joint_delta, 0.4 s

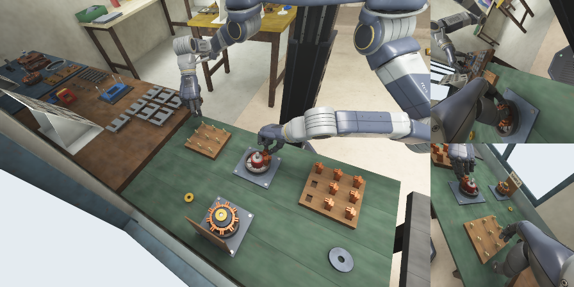R joints 103 58 -77 127 79 -82 -13, 345 -296 928, 0 0 -100, 87 50 0, 52, tips 15 14 124, 24 81 126, 6 81 125, -10 40 66, -21 39 59. L joints 44 58 -83 106 88 -71 -67, 382 23 873, 23 -16 -96, 44 89 -5, 1, tips 15 -35 124, 16 -55 125, 6 -45 63, -10 -43 56, -22 -42 51. Torso joints 530. Base. Camera 780 165 1441, -46 -45 -77, -53 83 -17

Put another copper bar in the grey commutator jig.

R500500500500500500500499t500501500i500500500r500500500l500500499 L501499499500500500499505t500503500i500497500m500500500r500500500l501501500 B500500500
